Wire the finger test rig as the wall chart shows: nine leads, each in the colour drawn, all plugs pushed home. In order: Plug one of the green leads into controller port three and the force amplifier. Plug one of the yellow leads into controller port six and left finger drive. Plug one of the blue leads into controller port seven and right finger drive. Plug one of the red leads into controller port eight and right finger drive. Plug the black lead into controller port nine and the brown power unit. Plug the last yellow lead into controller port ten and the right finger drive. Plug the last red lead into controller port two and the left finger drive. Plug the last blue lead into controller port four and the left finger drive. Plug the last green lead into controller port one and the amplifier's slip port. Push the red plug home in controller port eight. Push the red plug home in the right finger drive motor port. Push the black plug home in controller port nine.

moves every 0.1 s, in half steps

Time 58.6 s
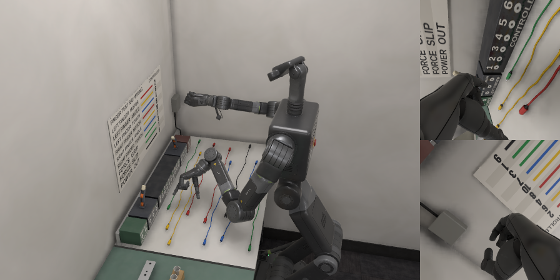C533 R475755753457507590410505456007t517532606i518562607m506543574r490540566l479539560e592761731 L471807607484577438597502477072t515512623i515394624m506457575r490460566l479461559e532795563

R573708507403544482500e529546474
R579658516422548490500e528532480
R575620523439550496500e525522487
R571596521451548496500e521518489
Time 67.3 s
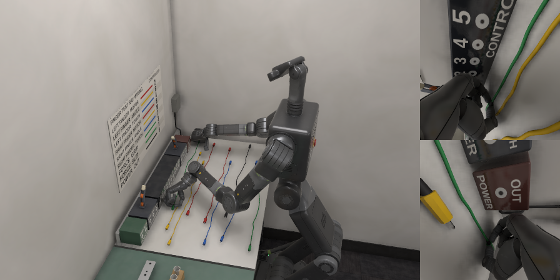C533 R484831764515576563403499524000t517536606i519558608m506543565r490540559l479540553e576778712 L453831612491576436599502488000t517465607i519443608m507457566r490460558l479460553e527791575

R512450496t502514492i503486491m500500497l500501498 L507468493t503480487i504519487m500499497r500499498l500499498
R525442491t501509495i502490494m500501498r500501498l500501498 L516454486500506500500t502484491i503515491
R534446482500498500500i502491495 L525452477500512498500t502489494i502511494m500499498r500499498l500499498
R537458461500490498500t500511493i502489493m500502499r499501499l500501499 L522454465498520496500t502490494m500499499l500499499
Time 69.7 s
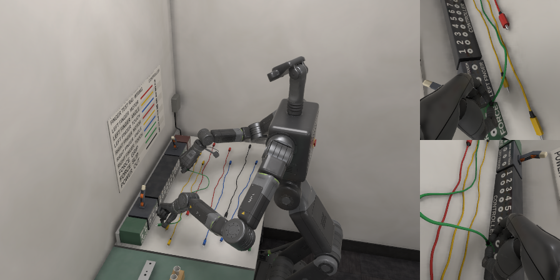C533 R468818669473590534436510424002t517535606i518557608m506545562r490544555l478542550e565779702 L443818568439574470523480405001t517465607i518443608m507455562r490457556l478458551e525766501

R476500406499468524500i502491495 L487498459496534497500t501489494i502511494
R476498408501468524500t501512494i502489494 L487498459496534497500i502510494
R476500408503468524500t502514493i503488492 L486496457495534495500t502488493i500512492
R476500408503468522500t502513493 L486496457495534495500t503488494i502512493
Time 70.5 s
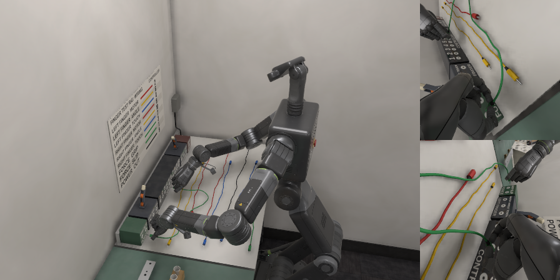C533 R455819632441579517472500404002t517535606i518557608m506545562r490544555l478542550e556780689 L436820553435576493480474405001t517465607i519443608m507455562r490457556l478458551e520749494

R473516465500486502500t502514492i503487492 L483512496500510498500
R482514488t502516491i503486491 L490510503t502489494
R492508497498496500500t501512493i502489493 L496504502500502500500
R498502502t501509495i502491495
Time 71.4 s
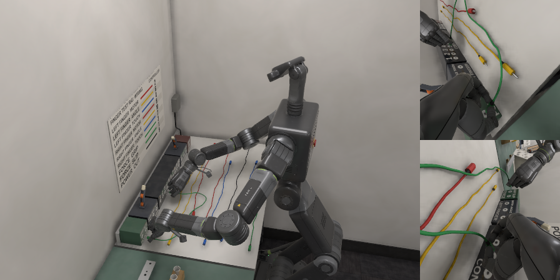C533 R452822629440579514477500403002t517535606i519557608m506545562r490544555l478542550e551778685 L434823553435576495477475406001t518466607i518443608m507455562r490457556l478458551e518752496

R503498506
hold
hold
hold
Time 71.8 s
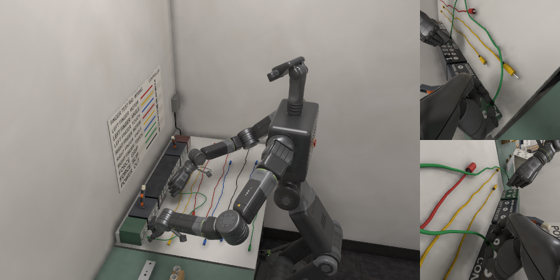C533 R452822630440579514477500403002t517535606i519557608m506545562r490544555l478542550e551778685 L434822554435576495477475406001t518466607i518443608m507455562r490457556l478458551e518752496

R496500502499504496500 L499496506497504492500
R492504503499508492500 L495496511496506484500
R490502501 L493496511496506486500
R494502501 L495498507
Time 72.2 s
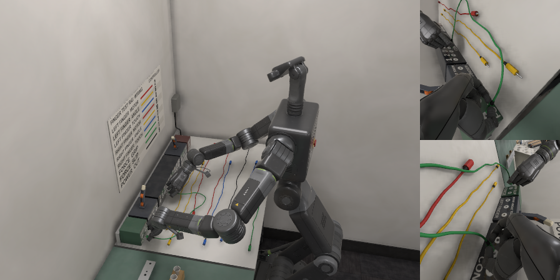C533 R450823630443581516474500404002t517535606i519557608m506545562r490544556l478542550e549777683 L433823555441580496472475407001t518466607i518443608m507455562r490457556l478458551e515753499

R496498502 L496498502
R497496504 L496496502
R494496503 L494496503500500502500
R490496503 L492496503501500504500
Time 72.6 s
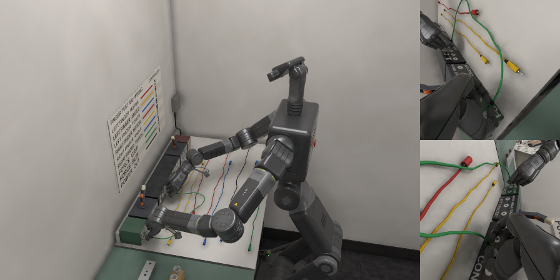C533 R449823630443581516474500404002t517535606i519557608m506545562r490544555l478542550e548777683 L431823555441581496472475407001t518466607i518443608m507455562r490457556l478458551e514754500

R491498505 L490496503501500504500
R489498505t501510495i501490494 L490496503501500504500
R491498505500502502500t502512494i502488493l500500501 L491496505501500504500t500488493i502511493
Rt501515492i503487491 Lt500486492i503513492
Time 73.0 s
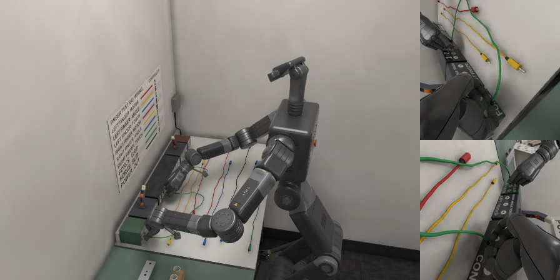C533 R447823630443581516474500404002t518535606i518557608m506545562r490544556l478542550e547776682 L430822556439579496473474407001t519466607i518443608m507455562r490457556l478458551e514754501

R495498505t501517490i503485490 L492496503t500484491i503514491
Rt501519489i503483488 Lt500481489i504516489
Rt502520487i504482487 Lt500480488i504518488
Lt501478486i505520486
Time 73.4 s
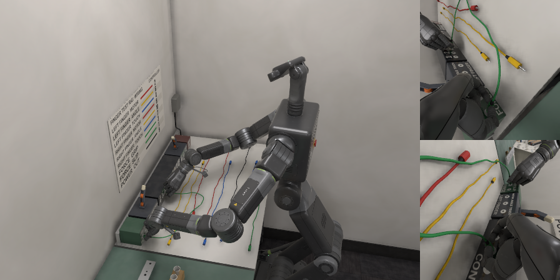C533 R447823631443581516473501404001t518535606i519557608m506545562r490544556l478542551e547776682 L429822556439579496473474407001t519466607i518443608m507455562r490457556l478458551e514755501

hold
hold
R500498502
hold
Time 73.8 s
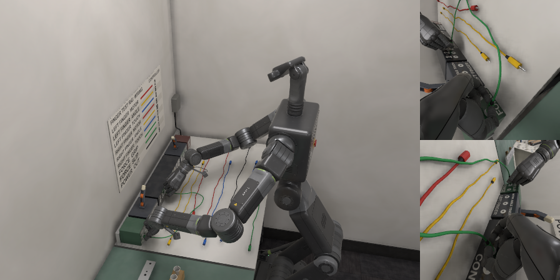C533 R447823631443581516473501404001t519535606i519557608m506545562r490544556l478542551e547776682 L429823556439579496473474407001t519465607i518443608m507455562r490457556l478458551e514755501

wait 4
R500498502
hold
Rt501518489i503484489 Lt500481488i504517488
Rt500508496i501493496 Lt500491496i502508496
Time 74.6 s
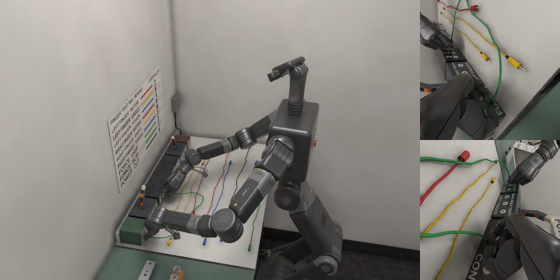C533 R447823631443581516473501404001t519535606i519557608m506545562r490544556l478542551e547776682 L429823556439579496473474407001t519465607i518443608m507455562r490457556l478458551e514755501

R499500504t500499500i499500500 L498496502t500501500i500500501
Ri499501500 L500496502i500499500
Rt500498500i500502500 Lt500502500i499498500
R504500501t500497500i500503500 L504500501500498502500t500503501i499497500
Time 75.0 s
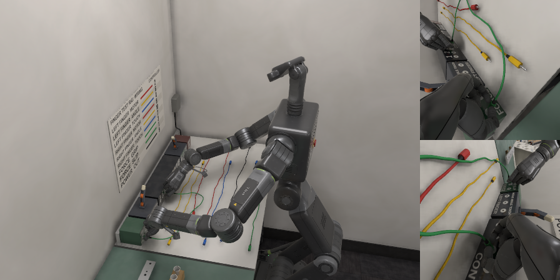C533 R446823631443581516473500404003t518534606i518559608m506545562r490544556l478542551e547776682 L429822556439579496473474407003t519467607i518442608m507455562r490457556l478458551e514754501

R508500499500498500500t500497500i500503500 L508500499t500503500i499495500m500500501r500501501l500501501
R516500496500496502500t500499500i500503500m500499502r500499501l500499501 L516502496501498504500t499501500m500501505r500502504l500502503
R521500493501494506500m500499505r500497503l500500503 L517504494501496506500t499500499i500498499m500502507l501502506
R521502493t499500500m500500506r500496505l500499504 L518506496501496506500m500501508r500501507l501501503
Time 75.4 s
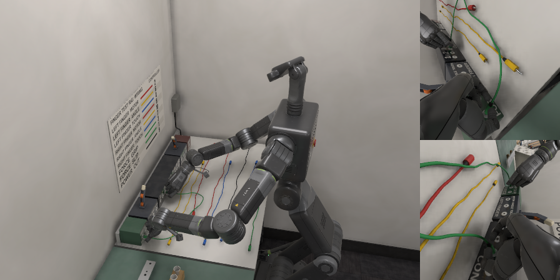C533 R449824630441579515476500403006t518532606i518562608m506544566r490542558l477541553e549777683 L431824555436577495476474407006t518468607i518438608m507457568r490459560l478460555e516754499

R516502496501496504500m500500506r500498506l502497504 L514502498503496506500m500500506l501502503
Rm500500506l501498505 Lm500500505r500501504l501501503
Rm500499505r500499503l500500503 Lm500500502r500500502l500501504
Rr500500502l500501503 Lm499500502r500500502l500500502
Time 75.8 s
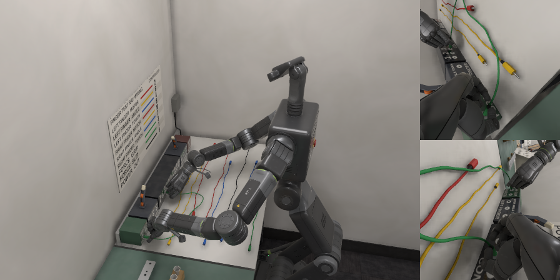C533 R450824630440579515477500403006t518532606i518562608m506544573r490540563l478539558e550778684 L432824555435576495477475406006t518468606i518438608m507457573r490460565l478461559e518754498

Rr500500502l501500502 Ll500500501
R502496502m500500501l501500501
Rt500504500i500496500r500500502 L502498502t499496500i500504500
R502496504t500505500i500495500 L500498502t499495500i500505500
Ri500495500
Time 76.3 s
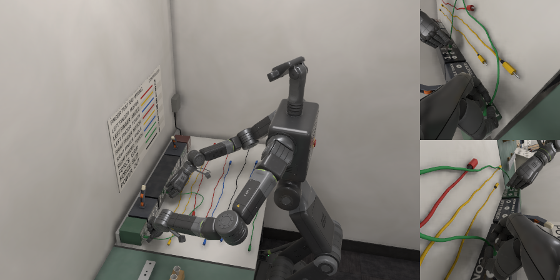C533 R450824630440579515477500403001t518536606i518559608m506543574r490540566l479540559e550778684 L432824555435576495477475406001t517465606i518441608m506457574r490460566l478461559e518754498

Ri501495500 L500498500i500505500
Ri501495500 Lt500504500i500505500
Rt500501500i501495500 Lt500504500i501505500
Rt500498499i500499499 L500496502t500502500i500501499
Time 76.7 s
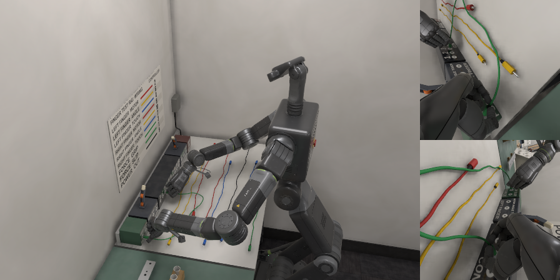C533 R450824630440579514477500403000t518536607i519554609m506544574r490540566l479540559e550778684 L432824555435576495477475406001t517467606i519446608m506457574r490460566l478461559e517754498

R500496502t500503498i500496497m500500499r500501499l500500499 Lt501496499i501503498m500500499r500500499
R496496502t501507497i501493496m500500497r500500497l500500497 L496494502t501493497i501505496m500500497r500500497l501499498
R492496503t501508497i502492496 L492494503t501492497i501506497
R487496506m500500497r500500497 L489494505t500494497m500500497r500500497l501499497
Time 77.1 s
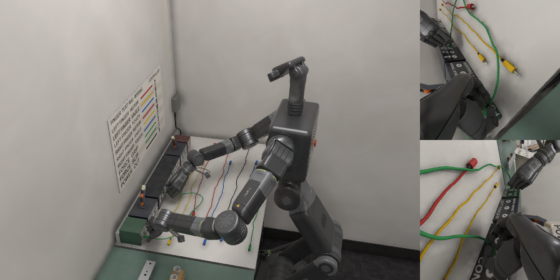C533 R450824630440579514477500403000t519536606i521554608m506544571r490540563l479540557e550777684 L431824555435576495477474406000t518465606i519447606m506457571r490460563l479460557e517754499

R483496508t500508496i501492496m500500497r500500497l501501498 L485494506t500493497m500500497r500500497
R479496511m500500497l501501498 L479494507i501506498m500500497l500500498
R475496511m500500497r500500497l501501498 L475494507t500492496m500500497r500500497l500500498
R473496513m500500497r500500497l500500498 L473492508m500500497l500500498
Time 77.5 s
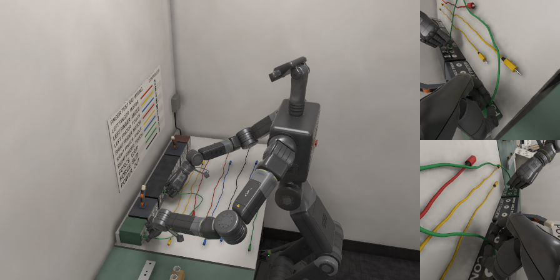C533 R448824630440579514477500403000t520537606i520554608m506544568r490540560l479541554e548776683 L431824555436576495477474406000t518465606i520448606m506457568r490460560l479460554e516755500

L473492508m500500497r500499497l500499498
R481496512m500500497r500501498l500500498 Lm500500497l500499498
R481496512
Lm500499498r500499498l500499498
Rm500501498r500501499l500501499
hold
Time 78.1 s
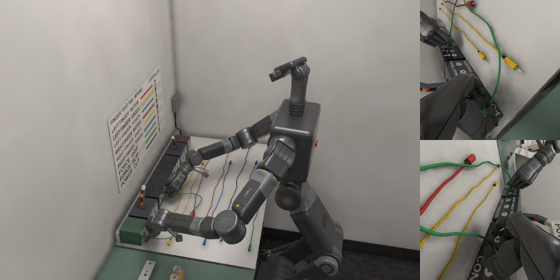C533 R448824630440579514477500403000t520537605i521554607m506544563r490541557l478541552e547776682 L430824555436576495477474406000t518464606i520448606m506456564r490458556l478458551e515756501

Lm500499499r500499499
R483496512t499505498i500495497m500500501r500500501l500500501 L483492506t500494497i500503499m500500501r500499501l500501501
R487496510t498500500i499501499m500500506r500498503l501498503 L486492504t500499500i499496501m500501506r500502503l501501504
R495496507t498495502i498507500m500497508r500499505l501497505 L494494503t499503501i498491502m500501509r500502506l500501505
R504496503t498494503i498509501m500499508l500498506 L504496499t499505501i498490502m500501506r500502508l501502507
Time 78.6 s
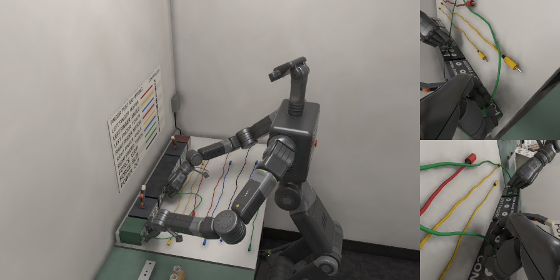C533 R448824630440579514477500403000t520537605i520556606m506544568r491540560l479540554e548776683 L430824555435576495477474406000t518465606i519445605m506457569r490459559l478459554e516756501

R508494501t498493503i498509502m500500506r500500503 L510496501500500500500t499505501i498490503m500500502
R514494498t498496501i498504501r500500502 L514496498m500500502r500500504
R520476501500502500500t499499499i499500500r500500502l501500502 L520480497500498500500t500501500i500499501
R529458506500506500500t500501499i500499500r500500502 L526462497500496500500i500501500m500500502
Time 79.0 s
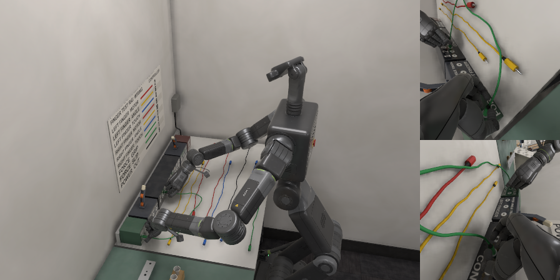C533 R450822630440579515476500403009t517530607i518564608m506544574r491540563l478539559e550777685 L431823555435576495478474406008t517469607i518436608m506457572r490460566l479461559e517754498

R538454527500516500500r500500502 L531452502500486502500m500500502
R543462553500526500500 L532456510502476504500
R540478574500534502500r500500501 L529474520506468503500t500499500i500501500
R533492583500538502500 L523490525507462505500
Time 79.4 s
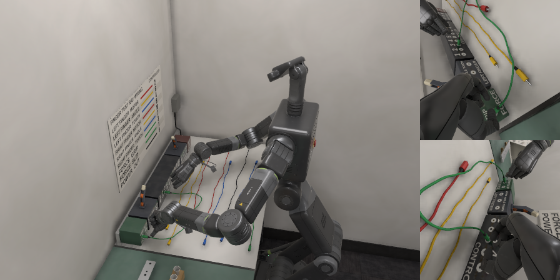C533 R457815639443578524462500408007t518531606i518563608m506544574r491540565l479539560e558781691 L437816556435575487492476403007t517469606i518437608m506457574r490460566l479461559e520748493

R529502587502542500500 L518500528507460505500
R528504589502542500500 L513504527507458505500
R528506589502542502500 L511504527507458505500
R530506589500540502500 L511504525507458505500
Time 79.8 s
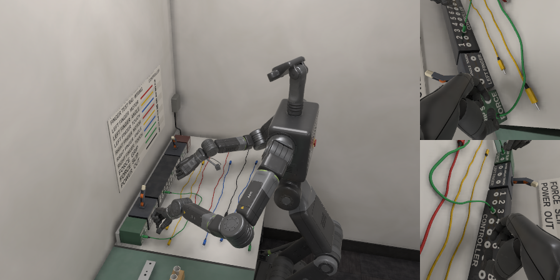C533 R463816657451578539437500422007t518531606i518563608m506544574r491540566l479539560e568786694 L440816560439574473519480404006t517469606i518437608m506457574r490460566l479461559e523755495

R530506589500540502500 L513504525507458505500
R528506589502540500500 L513504525507458507500
R527506587502542500500 L513504527505460507500
R527506587502542502500 L511504525505460505500
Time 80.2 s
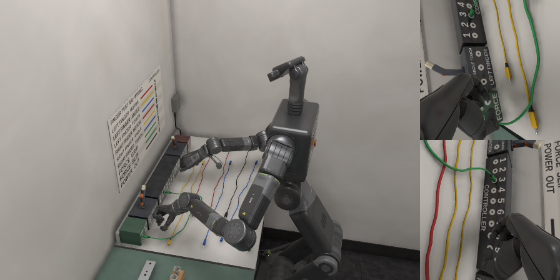C533 R469817675464578551418500442007t518531606i518563608m506544574r491540566l479539560e576789695 L442818565445573460546486412006t517469606i518437608m506457574r490460566l479461559e526768502

R528506589502540502500 L511504525505460505500
R528506591502540500500 L511504527505458505500
R528506591500540500500 L511504527505458505500
R526506589500542502500 L511504525507460505500
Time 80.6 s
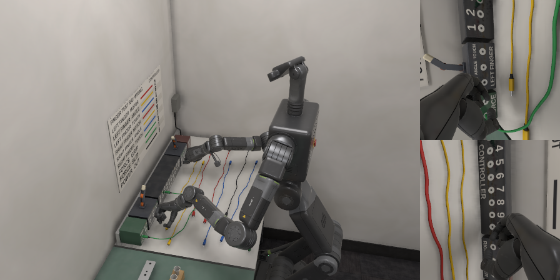C533 R474818691477577559407500464007t518531606i518563608m506544574r491540566l479539560e581791695 L444819568455574450567491426006t517469606i518437608m506457574r490460566l479461559e528779513

R526506589502542502500 L511504525507460505500
R526506589502542500500 L511504525505460505500
R526504589502540500500 L511504525505460505500
R526506589502540502500 L511504525505460505500
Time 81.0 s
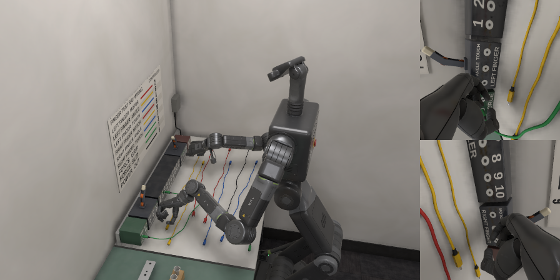C533 R480820712497577564400499496007t518531606i518563608m506544574r491540566l479539560e582791695 L447820573469575441587497451006t517469606i518437608m506457574r490460566l479461559e529787526

R525504586502538502500 L511504523505462505500
R525504582500536500500 L509504521505464505500
R518502562500528500500 L508502515504472503500
R511500539502518500500 L505500509502482502500
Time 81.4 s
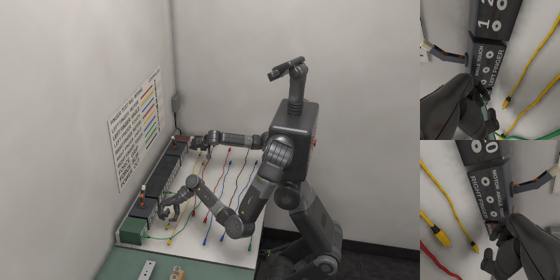C533 R485821728512577563402499520007t518531606i518563608m506544574r491540566l479539560e581791695 L449821578482577438596501473006t517469606i518437608m506457574r490460566l479461559e529792538

R506498515
hold
hold
hold
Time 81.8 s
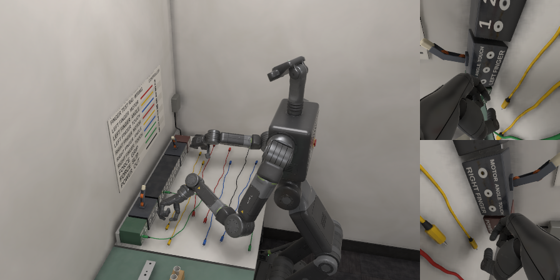C533 R486821730514576563403499523007t518531606i518563608m506544574r491540566l479539560e581791695 L449821578484577438597502476006t517469606i518437608m506457574r490460566l479461559e529792540

hold
hold
L500500500500498500500
R500500498 L500500498
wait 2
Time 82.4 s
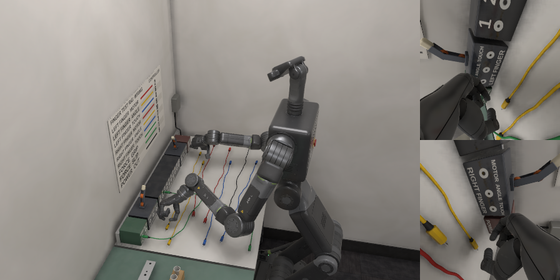C533 R486822730514576563403499523007t518531606i518563608m506544574r491540566l479539560e580791695 L449822578484577438597501477006t517469606i518437608m506457574r490460566l479461559e529792540

hold
R502510498 L502510500500502500500
R503524496 L502524500
R503540494 L504540499500502500500e507502493
R503544496500502500500 L504546499500502500500
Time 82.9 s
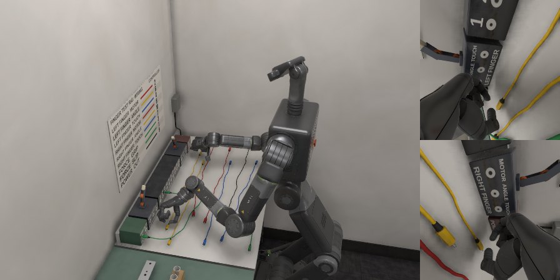C533 R486826729514576563403499523007t518531606i518563608m506544574r491540566l479539560e581791694 L449826578484577438597501476006t517469606i518437608m506457574r490460566l479461559e530792540

R501534496 L502538500
R502520498 L502522500
hold
hold
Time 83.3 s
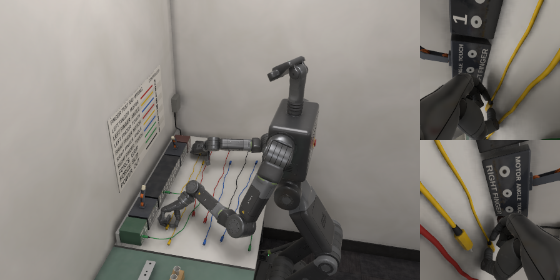C533 R486831729514576563403499524007t517532606i518563608m506544574r491540566l479539560e581792692 L450831578483576438597502475006t517468606i518437608m506457574r490460566l479461559e530793540

hold
Rt500502500i500497500 Lt500498500i500503500
R500500502t500504500i501495500 Lt501496500i501505500
Rt500504500i501495500
Rt500503500i500495500 Lt500497500i500505500
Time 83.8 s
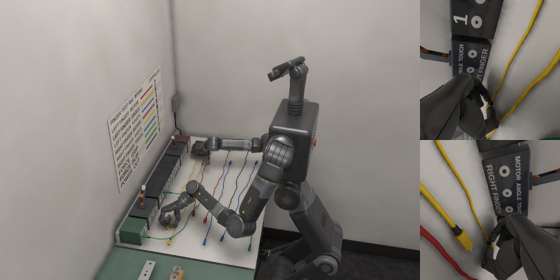C533 R486831729514576563403499524002t517534606i518559608m506544574r491540566l479539560e581792692 L450831578483577438597502475002t518465606i518440608m506457574r490460566l479461559e530793540

Rt500499500i500499500 Li500505500
Rt501505496i501493496m500500499r499500499l500500499 Lt500499498i500504498
Rt502513492i503486491m500500497r500500497l500500497 Lt501491494i502511493m500500497r500499498l500499498
Rt502516490i503484489 Lt503483489i504517488r500500497l501500497
